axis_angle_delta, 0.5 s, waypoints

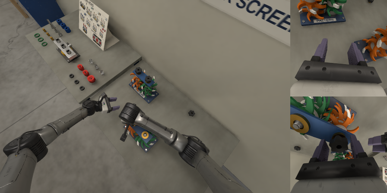R 371 66 225, 0 0 -100, 16 99 0, 58. L 519 198 124, 34 -82 -45, -92 -38 1, 55. Base. Head 0 66. Camera 219 0 917, 41 0 -91, 0 -100 0

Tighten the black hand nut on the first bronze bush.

right position: 0.0 0.1 0.0; rotation: 0.00 0.00 1.00 60.6
left position: 0.0 0.0 0.0
base: 0.0 0.0 0.0
head: 0.1 0.0
